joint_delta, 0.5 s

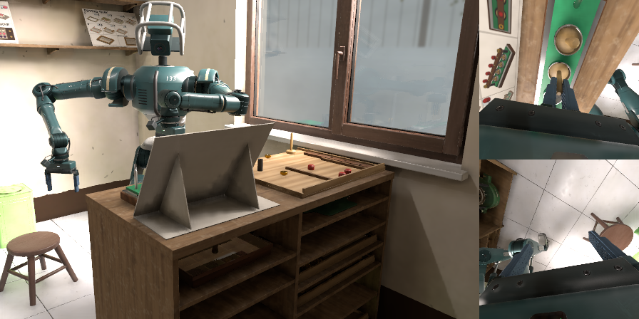R joints 50 84 -92 118 -117 56 -137, 281 -380 683, 0 0 -100, 0 -100 0, 110. L joints 84 30 -78 77 -97 97 5, 548 169 898, 0 0 -100, -65 -76 0, 11. Torso joints 326. Base. Camera 1850 527 1244, -96 -9 -25, -10 99 2

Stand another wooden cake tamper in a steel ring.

L498501499501499498501516 B500500500
